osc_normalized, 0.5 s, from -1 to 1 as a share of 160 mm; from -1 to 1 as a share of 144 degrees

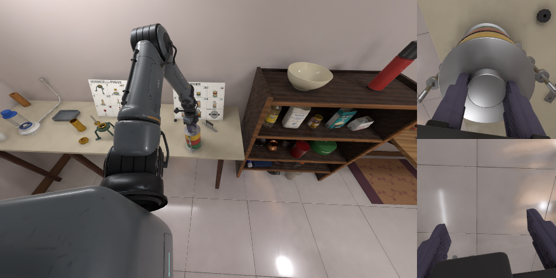R 573 -254 887, 0 0 -100, 0 -100 0, 94. L 174 704 955, 0 0 -100, 59 80 0, 42. Base. Head 80 52. Camera 173 74 1639, 11 61 -79, 98 -17 0

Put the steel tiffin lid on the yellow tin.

[0.000, 0.000, 0.000, 0.000, 0.000, 0.000, -1.00, -0.003, 0.005, -0.027, 0.000, 0.000, 0.000, -0.20, 0.000, 0.000, 0.000, 0.000, 0.000]
